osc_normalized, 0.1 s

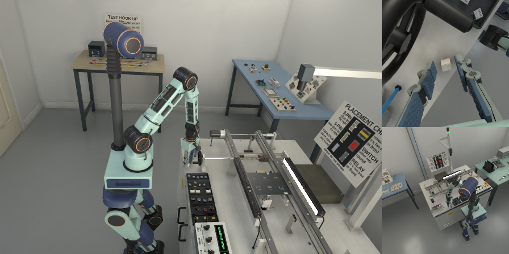R 321 245 2, 0 0 -100, -70 -71 0, 37. Base. Camera 118 -1007 1066, 13 84 -53, 99 -10 9

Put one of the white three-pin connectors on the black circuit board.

[0.000, 0.000, 0.000, 0.003, 0.006, 0.000, 0.79, 0.000, 0.000, 0.000]
